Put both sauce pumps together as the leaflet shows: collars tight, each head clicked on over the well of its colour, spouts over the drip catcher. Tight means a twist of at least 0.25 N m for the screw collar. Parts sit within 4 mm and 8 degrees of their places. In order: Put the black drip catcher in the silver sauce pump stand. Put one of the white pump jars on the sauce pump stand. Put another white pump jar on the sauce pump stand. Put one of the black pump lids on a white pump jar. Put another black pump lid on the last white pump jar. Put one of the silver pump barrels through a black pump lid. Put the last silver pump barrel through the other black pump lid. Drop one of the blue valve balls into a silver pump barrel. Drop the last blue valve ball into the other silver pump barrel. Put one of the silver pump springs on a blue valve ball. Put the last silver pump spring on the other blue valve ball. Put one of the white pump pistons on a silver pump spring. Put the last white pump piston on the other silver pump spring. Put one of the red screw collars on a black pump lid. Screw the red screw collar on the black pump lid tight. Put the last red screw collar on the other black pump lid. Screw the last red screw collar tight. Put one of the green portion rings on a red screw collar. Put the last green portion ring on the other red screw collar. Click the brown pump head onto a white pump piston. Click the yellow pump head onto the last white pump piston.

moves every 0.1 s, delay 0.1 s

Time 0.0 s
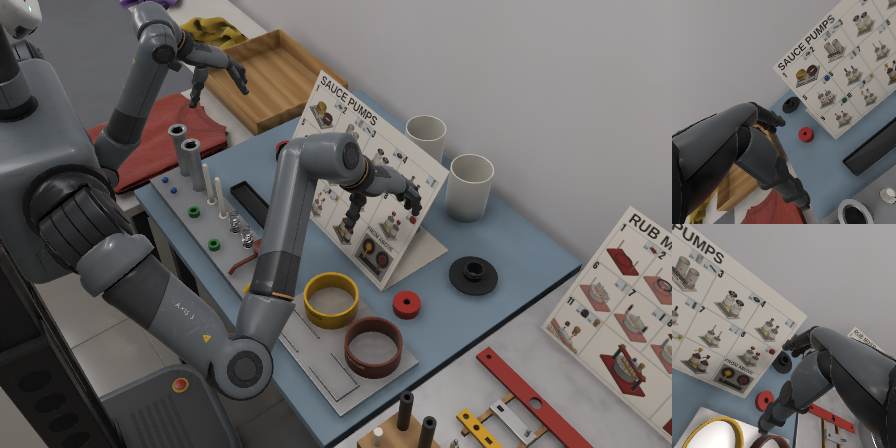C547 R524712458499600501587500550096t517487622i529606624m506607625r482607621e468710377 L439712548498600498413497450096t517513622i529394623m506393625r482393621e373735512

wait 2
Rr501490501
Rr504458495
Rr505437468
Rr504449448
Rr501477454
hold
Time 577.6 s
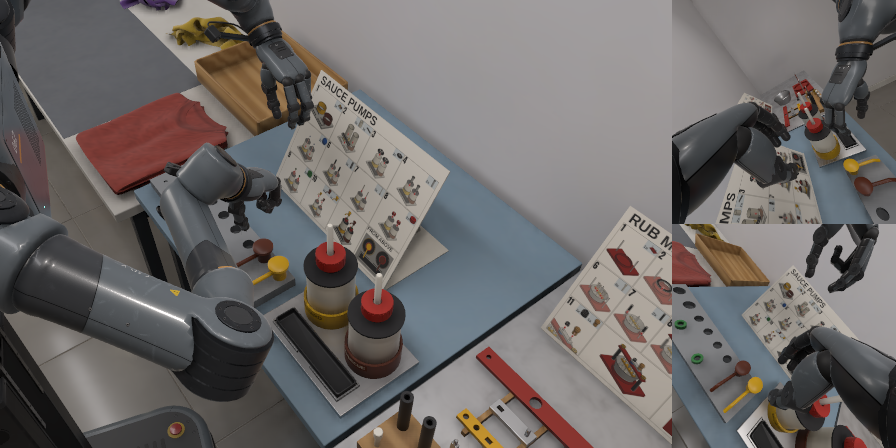C547 R464714459498600501552500585041t517518624i526576625m506576625r487540566e474654353 L481686500503597476431519569039t517481624i526425625m506425625r487460566e382614542

R473525525501497500500 L500500518500498498500
R473526524501497500500 L500499518500498497500
R473526523500497500500e491519528 L500499518500498497500
R473527524500497500500 L500500518500498497500
R474528525501496500500 L500501518500498497500
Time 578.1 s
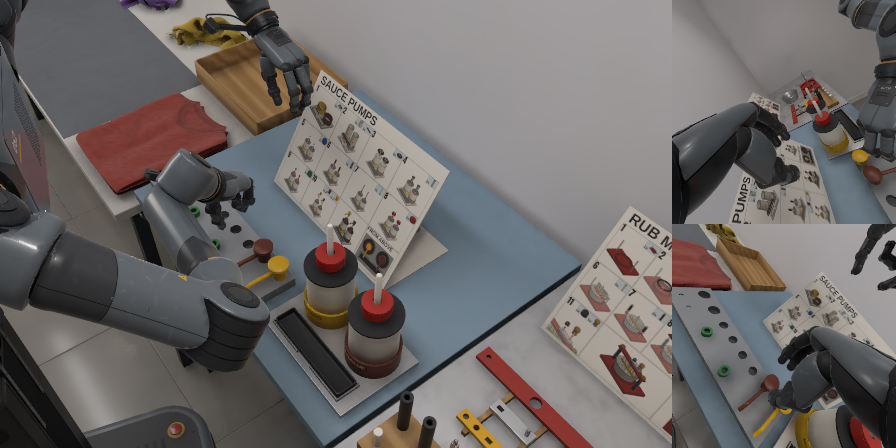C547 R451727471499600500548500588041t517518624i526576625m506576625r487540566e470663365 L482685509508597476430522567040t516482624i526425625m506425625r487460567e379615542

R475529524501496500500 L500502518500499497500
R480526520 L501501518500499497500
R485524514500498500500e488511517 L500501518500498497500
R491519507 L500502518499498497500
R496514503 L500502518500498497500
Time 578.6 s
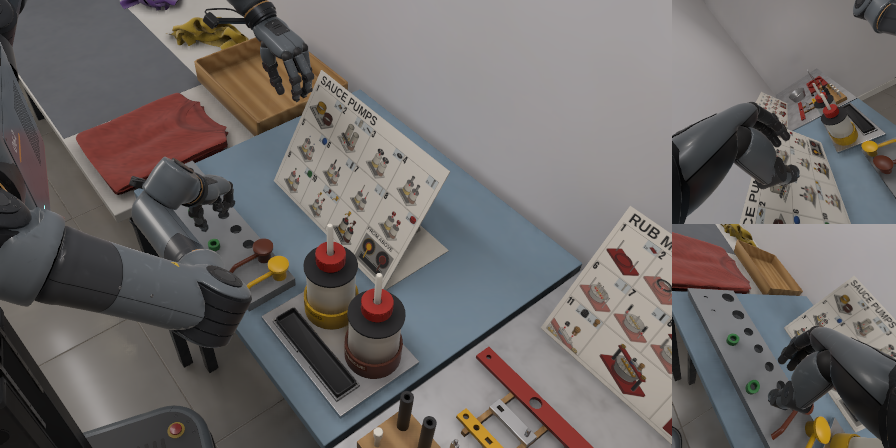C547 R439742483499600500543501590041t517518624i526576625m506576625r487540566e462673379 L482686520515596476429527565040t516482624i526425625m506425625r487460567e376617542

R499513501 L500502517500498497500
R500513501 L500500518500498497500
R499513500 L499501519500498497500
R499513500 L500501519500498497500e496510501
R500514499 L500502518499498497500
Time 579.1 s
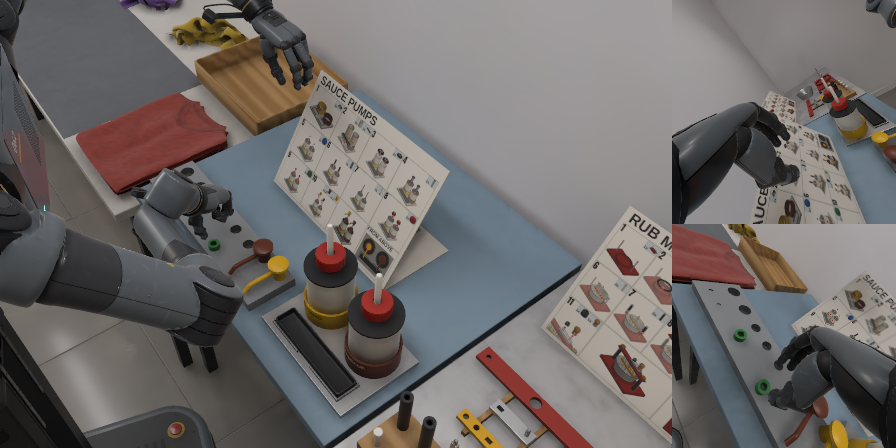C547 R438749483499600500543500590041t517518624i526576625m506576625r487540566e459676380 L482687528521595477428531562040t516482624i526425625m506425625r487460567e375619543

R500513499e496503501 L500502517499499497500e497513501
R500510499 L501500514500499498500
R500508500 L500501510500499499500
R500504500 L501500505500499499500
Le498504500
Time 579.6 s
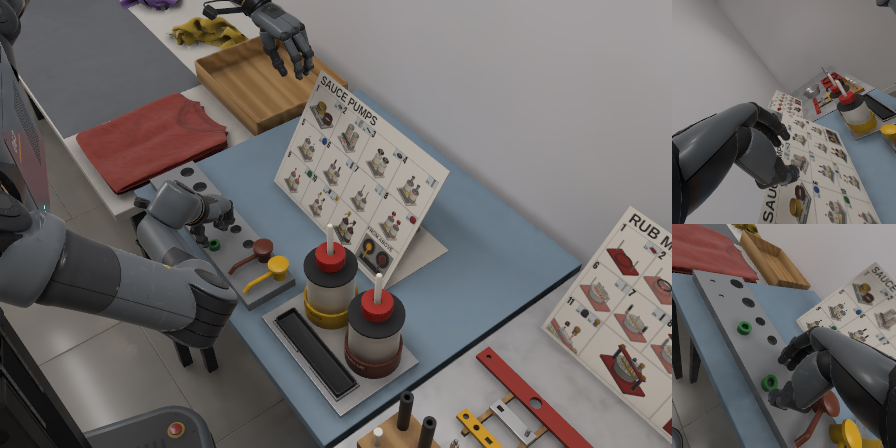C547 R438755483499600500543500590041t517518624i526576625m506576625r487540566e457678381 L482687537526594476428535560040t516482624i526425625m506425625r487460567e374624543

hold
hold
hold
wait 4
R499501499
R499503499
